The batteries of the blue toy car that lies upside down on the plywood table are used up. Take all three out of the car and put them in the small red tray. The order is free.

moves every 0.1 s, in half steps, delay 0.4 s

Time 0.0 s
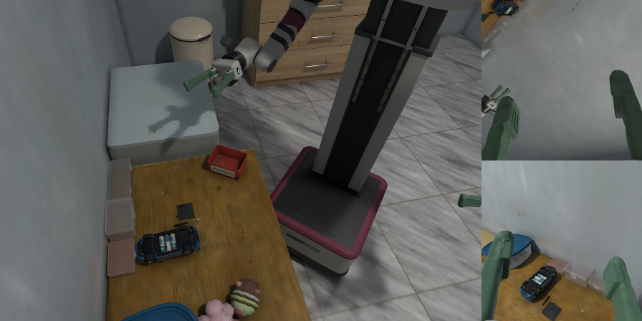C549 R476637426437507422428531561100e553594489 L622637332401507488508464407100e679586379

hold
R501486479495494501500 L481484500495504504500
R500466446486482503500 L453462500490510513500
R503448418481472505500 L427440500483516520500
R509436400478464505500 L412422505478520524500
R521432393478456505500 L409412510475522525500
R533432393481450505500 L413406515474520527500
R546434394486446501500 L419402521473518528500
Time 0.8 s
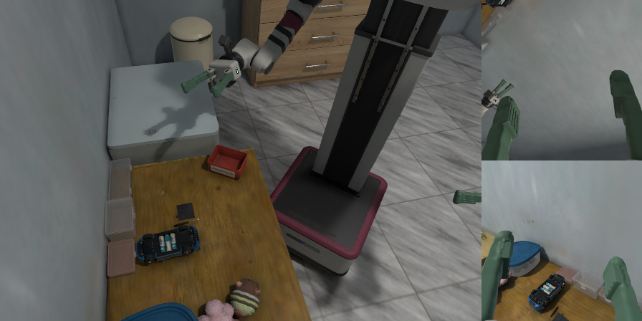C549 R476632419444501417422534553100e551595488 L615631332400500493506460409100e678587379

R556440396491444499500 L423400526473518528500
R569448399500438500500 L428398526475516529500
R578458403509432501500 L433394529475514529500
R582476407523432500500 L438390532475512529500
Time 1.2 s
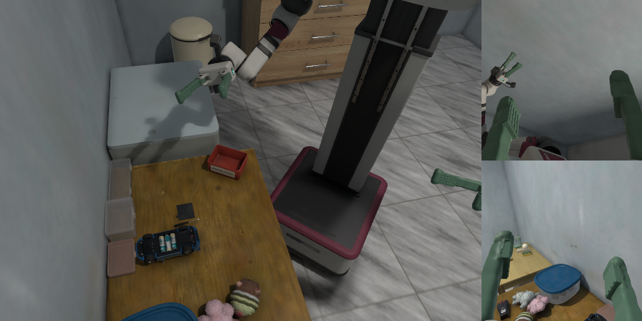C549 R481617395475486404409537519100e542599481 L596612335402481510502444417100e674590377

R582496416541432502500 L443390531477508530500
R565516428555442506500 L449386530478504531500
R540536442568456511500 L453384527480500532500
R507546455578476515500 L458382519486496534500
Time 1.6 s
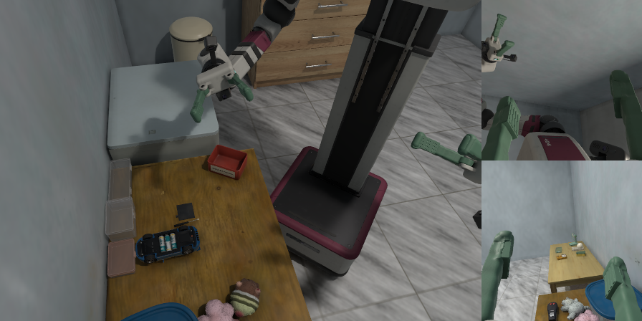C549 R497607373520488403410538477100e529602470 L580589342411464527507430429100e668593374

R474548465580494519500 L462382509494492534500
R443542474577512524500 L467390496500488531500
R416532479572528528500 L474404482507484527500
R400514483564544530500 L480422471511484523500
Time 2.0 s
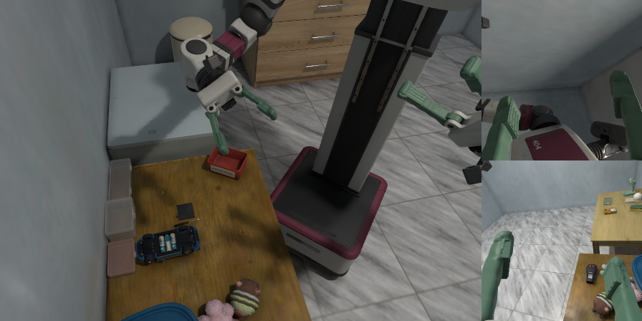C549 R509612358554528421420548464100e513600454 L569564348422449536523423440100e659597371

R388498488556554532500 L486442466513486517500
R382480493547560531500 L491466473511490509500
R383466499535564531500 L497488486507494504500
R393456502526564530500
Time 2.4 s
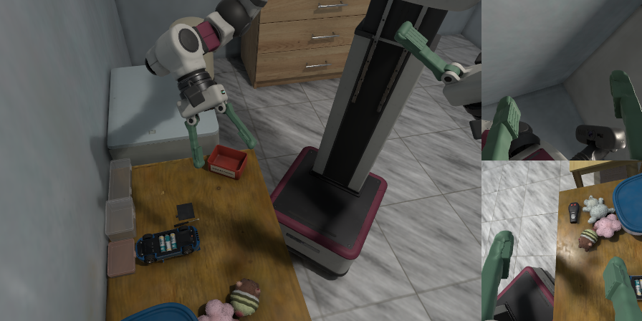C549 R495620352536575444411545503100e499592438 L562541346432433528544431443100e647599366

R405452505517558527500 L502500501
R423456507510548522500
R441462508507540519500
R464474506503526514500
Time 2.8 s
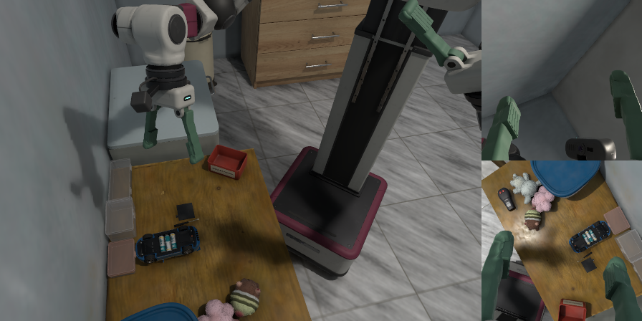C549 R469615351496593464417517554100e490582427 L560534342435427520552438442100e642600364

hold
R498498499
R501500498500500500500
hold
